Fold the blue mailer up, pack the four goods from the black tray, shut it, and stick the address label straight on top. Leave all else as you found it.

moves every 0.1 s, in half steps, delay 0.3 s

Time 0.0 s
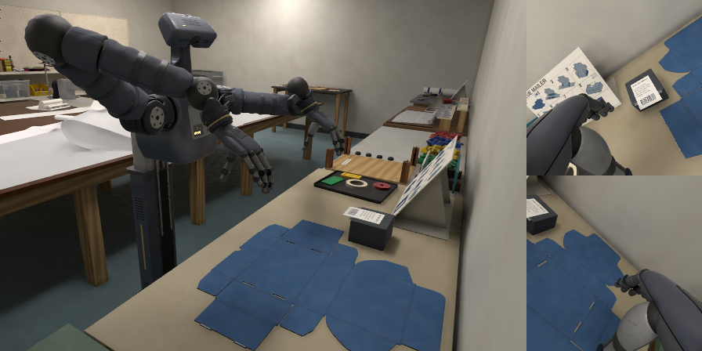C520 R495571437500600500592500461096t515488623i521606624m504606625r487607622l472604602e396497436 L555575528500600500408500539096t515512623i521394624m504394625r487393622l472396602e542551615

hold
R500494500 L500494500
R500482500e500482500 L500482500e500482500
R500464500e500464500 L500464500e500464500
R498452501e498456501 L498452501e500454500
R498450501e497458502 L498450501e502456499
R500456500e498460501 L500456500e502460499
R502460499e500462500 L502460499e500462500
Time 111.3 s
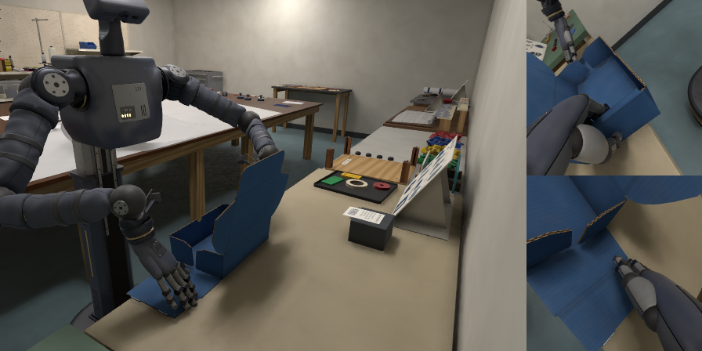C520 R443630417466594506592534482030t556604575i527643597m503653602r482645598l460621588e358585422 L494627500499600500554500584004t517451620i523432627m503433626r488430621l473419609e492566594

R501506528 L504502521e500490519
R500506519m505496504 L501502513
hold
Rm505497504
hold
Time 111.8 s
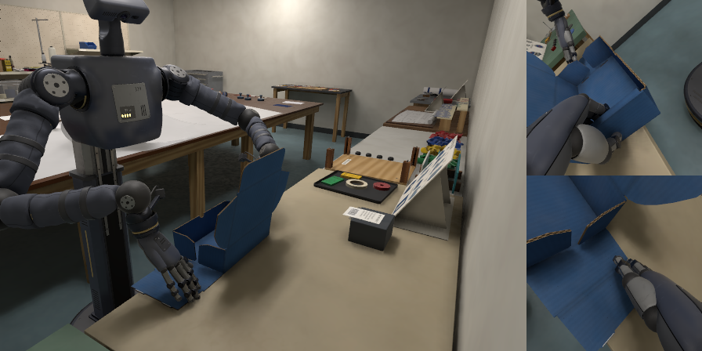C520 R443630423466594506592534482029t556604575i527643597m503652603r482645598l460621588e358586423 L494627505500600500554500584004t517451620i523432627m503433626r488430621l473419609e491564598

Rm505497503 L500500500
hold
Rm505498502 L500500500
Rm504497503 L497496502
hold
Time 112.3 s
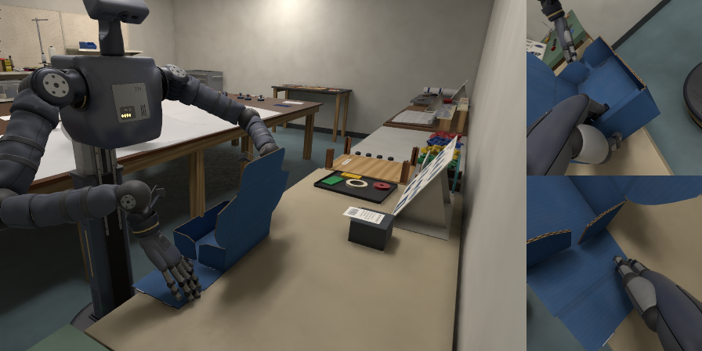C520 R443630423466594506592534482029t556604575i527643597m505653602r482645598l460621588e358586423 L494627505499600500554500584004t517451620i523432627m503433626r488430621l473419609e491564598

L498498501
hold
hold
R503488501
R507468500
R506446510501494502500m501499501
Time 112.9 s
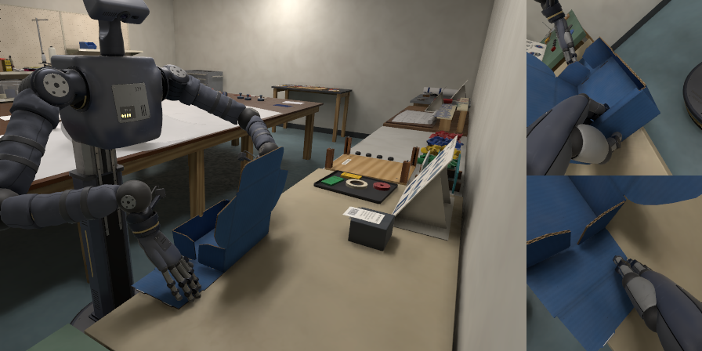C520 R443630423466594506592534482030t556604575i527643597m505653602r482645598l460621588e358586423 L494627505500600500554500584004t517451620i523432627m503433626r488430621l473419609e491564599

R500432523503486498500m497502498
R494434541503476493500m496503497
R489448556505470492500
R489460563505466492500
R492466561505466492500l500499501
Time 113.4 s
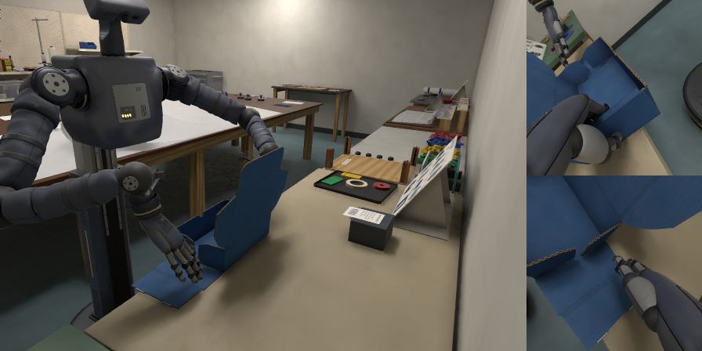C520 R444616428467594504594533492029t556604575i527643597m505652603r482645598l460621588e361583420 L494627505499600500554500584004t517451620i523432627m503433626r488430621l473419609e491564599

R495472561504466491500l500502497
R499478559505466490500
R504484556505466490500
R509488553506466491500
R519498550505466492500
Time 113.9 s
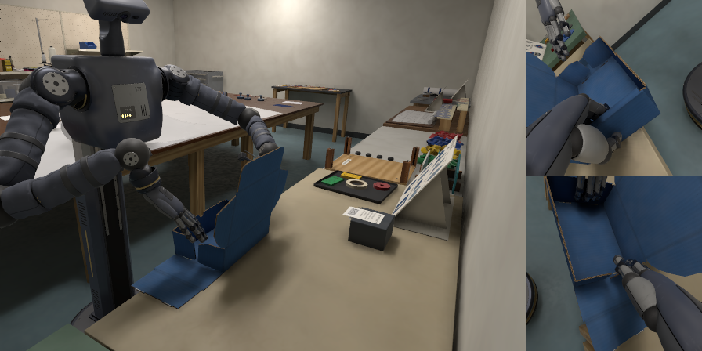C520 R443608444475597498594525524030t556604575i527643597m504653602r482645598l461620589e361583420 L494627505499600500554500584004t517451620i523432627m503433626r488430621l473419609e491564599

R529508543504466491500
R536520539505466490500
R540530534505466490500
R545542531505466490500
R552552527505466490500
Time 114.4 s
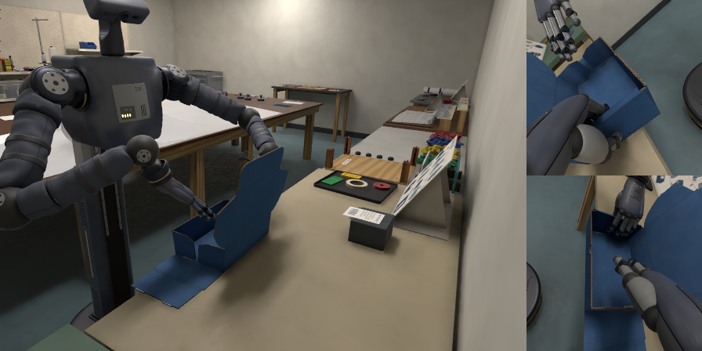C520 R448608456483598495585517551030t556604575i527643597m504653602r482645598l461621588e366585422 L494627505499600500554500584004t517451620i523432627m503433626r488430621l473419609e491564599

R558560523504466491500
R562564521504468491500
R552558515504474491500
R538544509502480492500
R521524504501490495500
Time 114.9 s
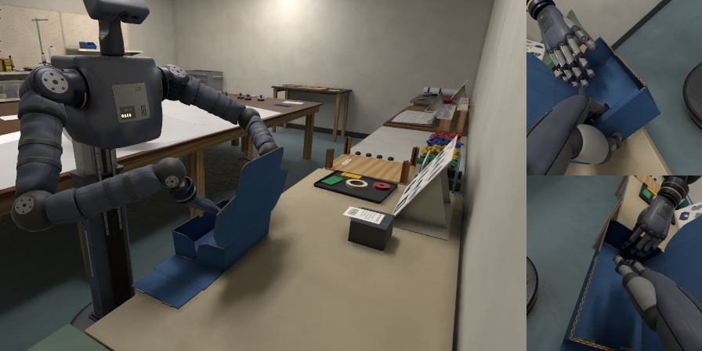C520 R464623464494600496563507577030t556604575i527643597m504653602r482645598l461621588e379589429 L494627505500600500554500584004t517451620i523432627m503433626r488430621l473419609e491564599

hold
R500500500
hold
hold
hold
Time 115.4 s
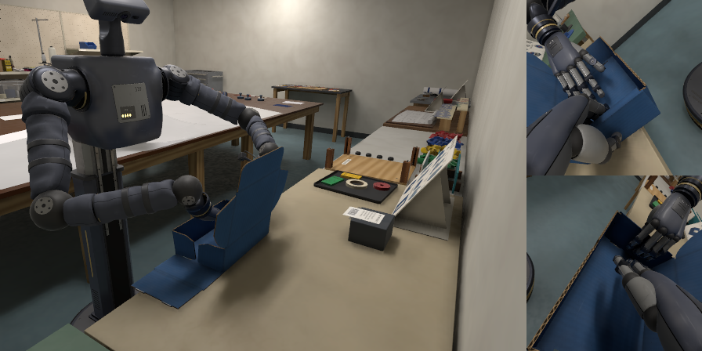C520 R470629465498600497556504583030t556604575i527643597m504653602r482645598l461621588e383590432 L494627505499600500554500584004t517451620i523432627m503433626r488430621l473419609e491564599

R497498499
R494496501
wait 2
R500502504
R507510515
R513518525
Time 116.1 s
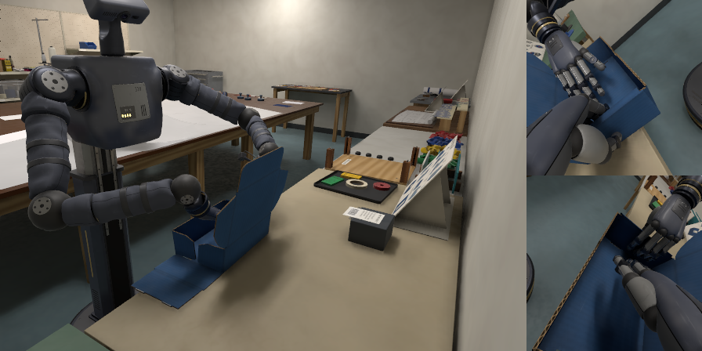C520 R469629465498600497556504583030t556604575i527643597m504653602r482645598l461621588e382590432 L494627505499600500554500584004t517451620i523432627m503433626r488430621l473419609e491564599

R518524533
R521528539
R520524537
R518520533
R514516527
